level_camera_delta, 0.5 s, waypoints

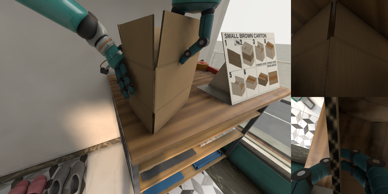R 88 48 265, -6 100 6, -74 -9 67, 0, tips 0 -7 144, 12 7 146, -12 7 146. L -22 153 345, 66 75 -10, 16 0 99, 126, tips 0 96 132, 12 -103 128, -12 -104 128. Base. Head -3 32. Camera 257, 0 53 85, 100 0 0

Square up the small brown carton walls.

R508500505500501501500t500525485i500480490m500482490 L457496471499490496500t500499500i500500500m500500500 B501500501
